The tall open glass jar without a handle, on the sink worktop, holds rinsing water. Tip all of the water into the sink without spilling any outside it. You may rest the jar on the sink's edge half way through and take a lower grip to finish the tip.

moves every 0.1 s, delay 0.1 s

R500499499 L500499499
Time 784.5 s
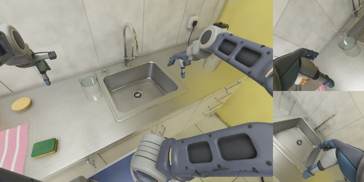C549 R545597361500600500452500588081t513490603i518589604m503590605r489590602e564543259 L408586337500600500548500412081t513510603i518411604m503411605r489410602e452526241

Lt500501500i500498500
Lt500507497i500492496m500495498r500498499
Lt500514493i500486492m500490494r500492496
Lt499517489i500481487m500482488r500488493
Lt500515488i500485489m500486490r500482487
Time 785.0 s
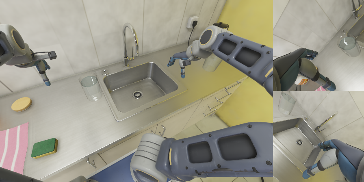C549 R545597361500600500452500588081t513490603i518589604m503590605r489590602e564543259 L408586337500600500548500412081t513519600i518404601m503404602r489406600e452526241

Lt499509491i500490491m500491493
Lt501504495i500495495m500494495
Lr500496497
hold
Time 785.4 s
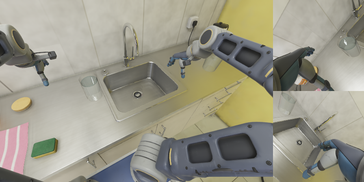C549 R545597361500600500452500588081t513490603i518589604m503590605r489590602e564543259 L408586337500600500548500412081t513531589i518390590m503391592r489390589e452526241

L500500499
L497503501501498500500
L492508503502496500500
L487514506503494500500
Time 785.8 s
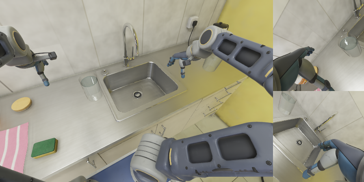C549 R545597361500600500452500588081t513490603i518589604m503590605r489590602e564543259 L407587338500600501549501413081t513531589i518390590m503389591r489389588e452526241

L483520509504492499500
L480525510506491499500
L477530510508490498500
L476535511509489497500
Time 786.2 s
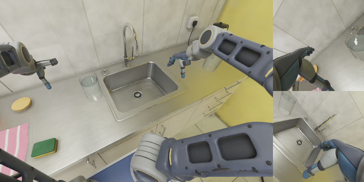C549 R545597361500600500452500588081t513490603i518589604m503590605r489590602e564543259 L399597342501600508560506420081t513531589i518390590m503389591r489389588e449526247

L476539510510489495500e478505523
L479541509512489493500e474507521
L482542506514490491500
L489542505516492488500e469511520
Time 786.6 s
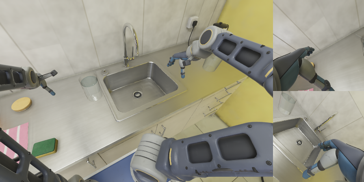C549 R545597361500600500452500588081t513490603i518589604m503590605r489590602e564543259 L389615348507597525573512433081t513531589i518390590m503389591r489389588e439529257

L493540502517492485500e466513518
L502537503517496483500e465515516
L513531507517502484500e466518516
L521524509518505485500
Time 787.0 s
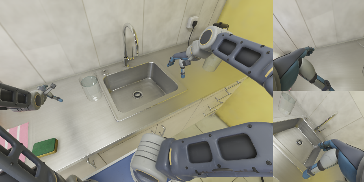C549 R545597361500600500452500588081t513490603i518589604m503590605r489590602e564543259 L389632351526583549581510442081t513531589i518390590m503389591r489389588e424535265

L525518507518506484500
L526512504517506483500
L525506501517505483500e472520508
L523502498516505483500e475519507
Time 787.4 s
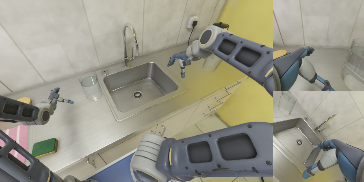C549 R545597361500600500452500588081t513490603i518589604m503590605r489590602e564543259 L400639354548558565578506437081t513531589i518390590m503389591r489389588e410543269

L521499496514504483500
L518496496512503485500
L513494495510503488500
L510494495508502491500
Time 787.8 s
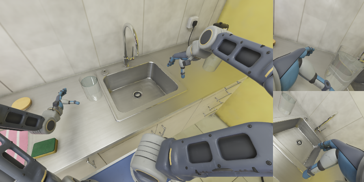C549 R545597361500600500452500588081t513490603i518589604m503590605r489590602e564543259 L409638354563531571575501434081t513531589i518390590m503389591r489389588e400551271

L506496496505501494500
L503498498503501497500
hold
hold
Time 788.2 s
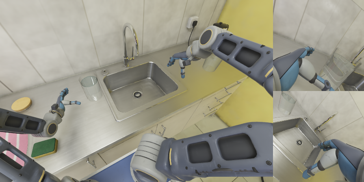C549 R545597361500600500452500588081t513490603i518589604m503590605r489590602e564543259 L412636353566521572574500432081t513531589i518390590m503389591r489389588e396554271

hold
hold
hold
L501498498
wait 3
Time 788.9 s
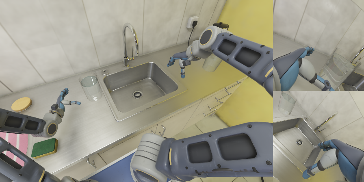C549 R545597361500600500452500588081t513490603i518589604m503590605r489590602e564543259 L412636352566521572574500432081t513531589i518390590m503389591r489389588e396554271

L503501501
L507503505
L513504511
L519505516
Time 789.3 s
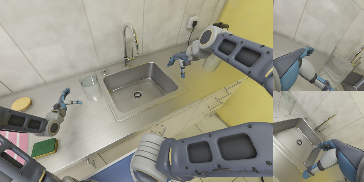C549 R545597361500600500452500588081t513490603i518589604m503590605r489590602e564543259 L414637354566521572574500432081t513531589i518390590m503389591r489389588e395555272

L522504520e509506522
L523502522
L521501521
L518500518
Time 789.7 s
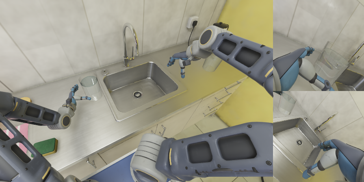C549 R545597361500600500452500588081t513490603i518589604m503590605r489590602e564543259 L422639363566521572574500432081t513531589i518390590m503389591r489389588e399558281

L514499513
L510499509
L507498505
L504498503
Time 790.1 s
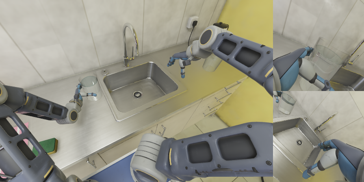C549 R545597361500600500452500588081t513490603i518589604m503590605r489590602e564543259 L429639370566521572574500432081t513531589i518390590m503389591r489389588e401559286

hold
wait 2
Lt499495505i500506505m500505504r500506504
hold
Li500506505m500505504r500506504
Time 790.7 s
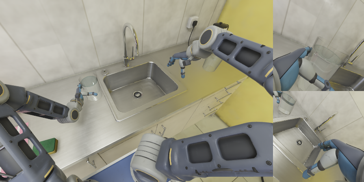C549 R545597361500600500452500588081t513490603i518589604m503590605r489590602e564543259 L429639371566521572574500432081t513530590i518391591m503390591r489390589e402559287

Lt500498502i500507505m500505504r500504504
Li500507505m500505504r500504503
Lt500499501i500502501m500505504r500504503
Lt500498502m500505504r500505504
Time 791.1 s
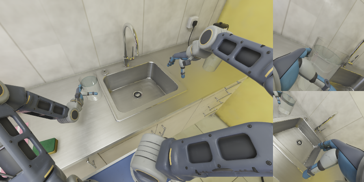C549 R545597361500600500452500588081t513490603i518589604m503590605r489590602e564543259 L429639371566521572574500433081t512526594i518397596m503397597r489396594e402559287

Lt500497502m500505503r500505503
Lt500496502m500501500r500505503
Lt500496502r500502501
Lt500496502r500501500
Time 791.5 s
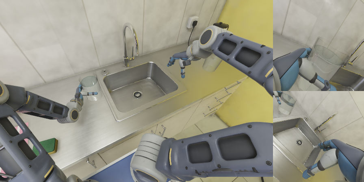C549 R545597361500600500452500588081t513490603i518589604m503590605r489590602e564543259 L429639370566521572574500433081t513523596i518398596m503400600r489401597e402559287

Lt500497502
Lt500497502r500501500
Lr500500501
Lt500498501r500499500
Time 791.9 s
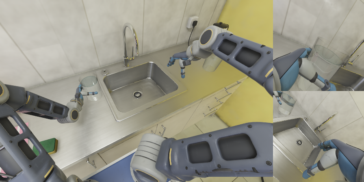C549 R545597361500600500452500588081t513490603i518589604m503590605r489590602e564543259 L429639370566521572574500432081t512519599i518397596m503399599r489401596e402559287

Lt500498501
Lr500501500
Lt501500500r500502501
Lt500494502i500506503m500503501r500503501
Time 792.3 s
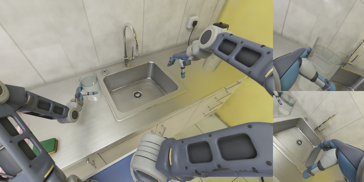C549 R545597361500600500452500588081t513490603i518589604m503590605r489590602e564543259 L429639370566521572574500432081t512517600i518397596m503399599r489400597e402559287

Lt501480505i500513505m500508502r500504502
Lt502464505i499521507m500513503r500507502
Lt502463502i499521506m500512502r500506502
Lm500511502r500505502
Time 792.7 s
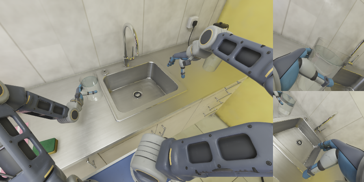C549 R545597361500600500452500588081t513490603i518589604m503590605r489590602e564543259 L429639370566521572574500432081t513508603i518402598m503402600r489403598e402559287

Li500520505
Lt502466501i500521506m500512503
Lt501465500m500513503
Lt501464500i500522506r500505502
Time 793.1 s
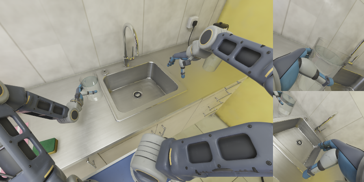C549 R545597361500600500452500588081t513490603i518589604m503590605r489590602e564543259 L429639370566521572574500432081t513507603i517403598m503403600r489404598e402559287

hold
hold
L502497499500500499500
L502493499501500498500
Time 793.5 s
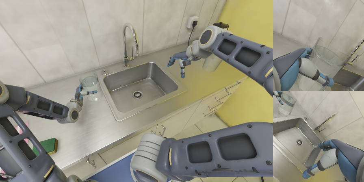C549 R545597361500600500452500588081t513490603i518589604m503590605r489590602e564543259 L429639370566521572574501433081t513507603i518404599m503404600r489404599e402559287

L501488500502500498500
L500484500503500498500t504462499m501513503r501505502
L499481499504500498500
L500481499504500497500t507460499i500523505m501514503
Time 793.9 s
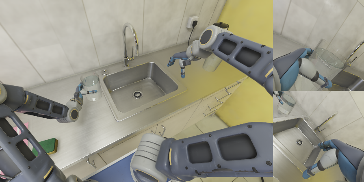C549 R545597361500600500452500588081t513490603i518589604m503590605r489590602e564543259 L429636370567518573574499433081t506508603i516405600m502404600r488404598e402558285

L500483499503500498500
L500487499502500499500t507457500i500528507m501520505r501506502
Lt508453500i501529507m502520505
hold
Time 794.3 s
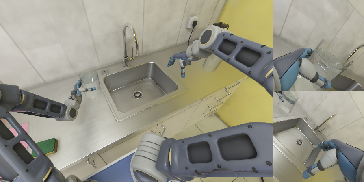C549 R545597361500600500452500588081t513490603i518589604m503590605r489590602e564543259 L429630370567513573574500432081t504508602i516406600m502405601r489404599e403555283

hold
L500497499501500500500
hold
hold
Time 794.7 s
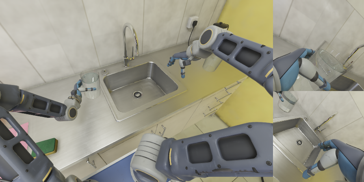C549 R545597361500600500452500588081t513490603i518589604m503590605r489590602e564543259 L429630370567513573574500432081t501510602i517408602m502406603r489405599e403555283

hold
L500499498501500499500
L499501498501500498500
L498504497501500496500
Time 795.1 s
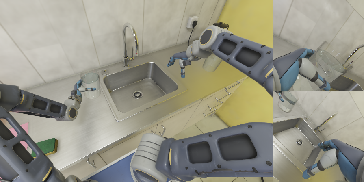C549 R545597361500600500452500588081t513490603i518589604m503590605r489590602e564543259 L429630370567512573574500432081t501510602i517408602m502406604r489405599e403556283

L498506497501500495500
L499508497500500495500
L499508497501500495500
L499508498501500496500
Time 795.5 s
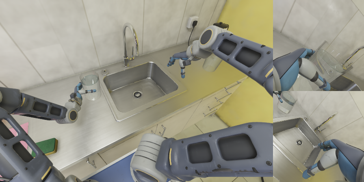C549 R545597361500600500452500588081t513490603i518589604m503590605r489590602e564543259 L428634370568507573574495433081t501510601i517408602m502406604r489405599e399560284

L500507499501500497500
L501505499
L501503499
L501501499
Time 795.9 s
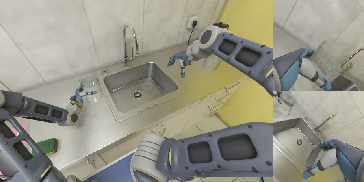C549 R545597361500600500452500588081t513490603i518589604m503590605r489590602e564543259 L428637369568503573573492433081t503510602i518408602m502406604r489405599e396565286

Lt507451500i499527505m501519502
hold
hold
L501501499499500500500t502475504i499514504m500509502r500502501
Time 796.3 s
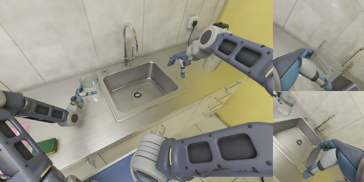C549 R545597361500600500452500588081t513490603i518589604m503590605r489590602e564543259 L428638369568503573573493432081t505510602i519408602m503406604r490405599e395566287

Lt500501500i500501500m499500500r499500500
L501501499t500502499i500498499m500498499r500498499
Lt499504497i499496497m500496497r500496497
Lt500507496i499490493m500492493r500490493
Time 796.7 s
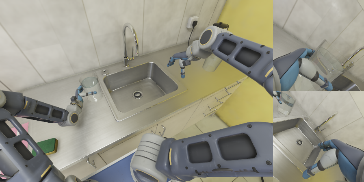C549 R545597361500600500452500588081t513490603i518589604m503590605r489590602e564543259 L428638369568504573573493433081t506513602i519406602m503405603r490405599e396565287

Lt505517489i498484488m500488490r500487490
Lt505514492i499489492m500489492r500491493
Lt506509494
Lt506505497m500498499
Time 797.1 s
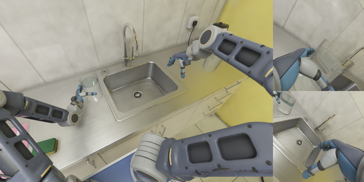C549 R545597361500600500452500588081t513490603i518589604m503590605r489590602e564543259 L428638369568504573573492432081t509524595i518392592m503394594r490393590e395566287

Lt503502498
Lt499500499
Lt499500499
L501499499500500501500
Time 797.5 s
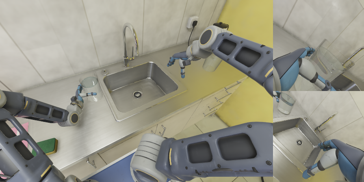C549 R545597361500600500452500588081t513490603i518589604m503590605r489590602e564543259 L428638369568504573573492432081t513529592i518392591m503392593r490392589e395566287

L502499499499500504500
L504499500497500507500
L506499500496500509500
L506500500496500509500
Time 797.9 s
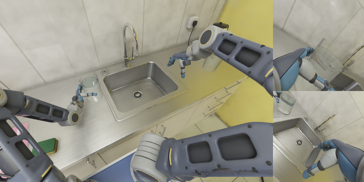C549 R545597361500600500452500588081t513490603i518589604m503590605r489590602e564543259 L429639370568509573574495433081t513529591i518392591m503392593r490392589e398564287

L505499501497501508500
L503499500498501505500
L501499499499500502500
hold
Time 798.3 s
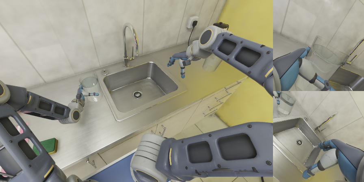C549 R545597361500600500452500588081t513490603i518589604m503590605r489590602e564543259 L431639370567520572573500432081t513529591i518392591m503392593r490392589e402560287

hold
Lt500497503i500505504m500506504r500503504
Lt500495504
Li500505504m500505504r500504504
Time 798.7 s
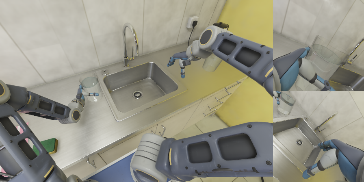C549 R545597361500600500452500588081t513490603i518589604m503590605r489590602e564543259 L431639370566521572574500432081t513529592i518392592m503393594r490392590e402560288

Li500500499m500505504r500506504
Li500499499m500505504r500507504
Lt500498501m500505504r500506504
Lt500498502m500501500r500505503
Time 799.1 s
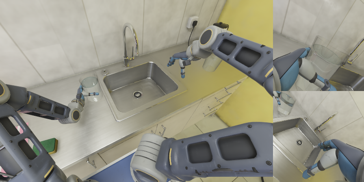C549 R545597361500600500452500588081t513490603i518589604m503590605r489590602e564543259 L431639370566521572574500432081t513524596i518395594m503399599r490399595e402560287

Lt500497502i500499500m500500499r499500500
L502499499t500497502
Lt500497502
Lt500497502
